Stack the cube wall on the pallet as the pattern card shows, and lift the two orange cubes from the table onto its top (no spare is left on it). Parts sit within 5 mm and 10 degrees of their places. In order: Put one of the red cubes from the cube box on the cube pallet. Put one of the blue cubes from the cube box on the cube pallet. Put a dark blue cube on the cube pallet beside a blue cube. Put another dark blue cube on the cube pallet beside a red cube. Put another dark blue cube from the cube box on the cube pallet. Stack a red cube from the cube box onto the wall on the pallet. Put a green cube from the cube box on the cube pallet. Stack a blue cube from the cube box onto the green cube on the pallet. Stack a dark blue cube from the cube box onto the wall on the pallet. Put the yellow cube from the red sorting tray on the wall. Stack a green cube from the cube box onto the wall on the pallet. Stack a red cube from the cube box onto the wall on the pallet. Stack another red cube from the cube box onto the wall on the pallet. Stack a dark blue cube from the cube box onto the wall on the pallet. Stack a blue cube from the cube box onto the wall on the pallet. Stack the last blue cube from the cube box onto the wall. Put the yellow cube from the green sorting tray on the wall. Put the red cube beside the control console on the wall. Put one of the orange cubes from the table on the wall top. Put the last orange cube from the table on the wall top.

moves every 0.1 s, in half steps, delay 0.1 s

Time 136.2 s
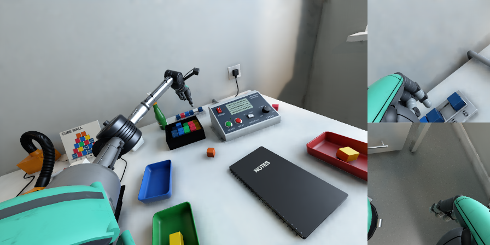C529 R562651165476594477567533566096t515488623i521606624m504606625r487607622l472604602e573524118 L493568424514599506502506400022t515479624i515428625m506457574r490459566l478461559e440541328 E548515

hold
hold
Lt500501500i500497500m500500501
Lt500514501i500482499m500497511r500501505l501500502
Lt497534497i500462492m498473535r498491529l501501515
Lt498547488i502455487m498435539r495455548l497479541
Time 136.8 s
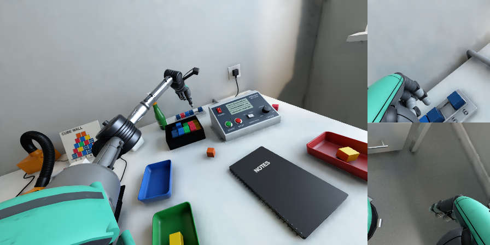C529 R562651165476594477567533566096t515488623i521606624m504606625r487607622l472604602e573524118 L493568424514599505502505400045t514492625i515410624m506453587r490460574l479462563e440541328 E548515

Lt500542484i506463485m498420523r495421537l492437539
Lt501527483i504479488m500441502r498424514l489416510
Lt502512491i504489493m501472494r502454494l492433485
Lt501505495m500489495r503483493l498469480
Lm500494497r502490494l500491490
